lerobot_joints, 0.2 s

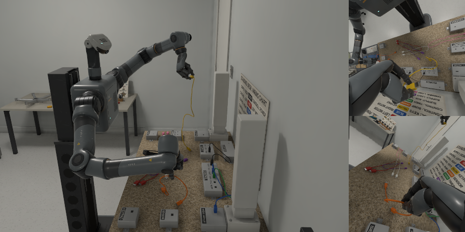R joints 5 55 13 85 -88 98 101, 458 -387 182, 1 3 -100, 23 97 4, 0, tips 16 41 123, 24 49 125, 6 45 64, -14 43 56. L joints 105 77 -72 91 -66 89 75, 546 174 492, 70 15 -70, 50 60 63, 3, tips 18 -32 124, 25 -58 125, 6 -45 63, -14 -43 56. Torso joints 647. Base. Camera 497 -1399 808, -3 94 -34, 100 3 0
{"right_j1.pos": 5.3, "right_j2.pos": 55.3, "right_j3.pos": 13.4, "right_j4.pos": 85.1, "right_j5.pos": -87.7, "right_j6.pos": 98.1, "right_j7.pos": 100.7, "right_grip.pos": 0, "right_thumb_x.pos": 15.8, "right_thumb_y.pos": 41.3, "right_thumb_z.pos": 122.9, "right_index_x.pos": 23.7, "right_index_y.pos": 49.5, "right_index_z.pos": 124.6, "right_middle_x.pos": 5.6, "right_middle_y.pos": 44.6, "right_middle_z.pos": 63.7, "right_ring_x.pos": -13.6, "right_ring_y.pos": 43.1, "right_ring_z.pos": 56.3, "left_j1.pos": 104.6, "left_j2.pos": 77.1, "left_j3.pos": -72.3, "left_j4.pos": 90.5, "left_j5.pos": -65.7, "left_j6.pos": 88.9, "left_j7.pos": 74.6, "left_grip.pos": 4, "left_thumb_x.pos": 18.2, "left_thumb_y.pos": -31.7, "left_thumb_z.pos": 123.8, "left_index_x.pos": 24.5, "left_index_y.pos": -58.4, "left_index_z.pos": 125.1, "left_middle_x.pos": 5.6, "left_middle_y.pos": -44.9, "left_middle_z.pos": 63.2, "left_ring_x.pos": -13.6, "left_ring_y.pos": -42.6, "left_ring_z.pos": 55.8, "t1.pos": 647.2, "forward.pos": 0.0, "left.pos": 0.0, "turn_left.pos": 0.0}

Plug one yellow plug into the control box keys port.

{"right_j1.pos": 8.1, "right_j2.pos": 55.5, "right_j3.pos": 11.3, "right_j4.pos": 78.8, "right_j5.pos": -88.5, "right_j6.pos": 98.0, "right_j7.pos": 95.6, "right_grip.pos": 0, "right_thumb_x.pos": 18.8, "right_thumb_y.pos": 55.8, "right_thumb_z.pos": 117.2, "right_index_x.pos": 21.9, "right_index_y.pos": 33.7, "right_index_z.pos": 117.3, "right_middle_x.pos": 5.6, "right_middle_y.pos": 44.7, "right_middle_z.pos": 63.7, "right_ring_x.pos": -13.4, "right_ring_y.pos": 43.2, "right_ring_z.pos": 56.3, "left_j1.pos": 104.3, "left_j2.pos": 73.9, "left_j3.pos": -74.6, "left_j4.pos": 91.8, "left_j5.pos": -65.7, "left_j6.pos": 86.1, "left_j7.pos": 84.5, "left_grip.pos": 0, "left_thumb_x.pos": 20.6, "left_thumb_y.pos": -41.9, "left_thumb_z.pos": 121.0, "left_index_x.pos": 23.6, "left_index_y.pos": -47.5, "left_index_z.pos": 121.3, "left_middle_x.pos": 5.6, "left_middle_y.pos": -45.0, "left_middle_z.pos": 63.3, "left_ring_x.pos": -13.5, "left_ring_y.pos": -42.7, "left_ring_z.pos": 55.8, "t1.pos": 646.3, "forward.pos": 0.0, "left.pos": 0.0, "turn_left.pos": 0.0}
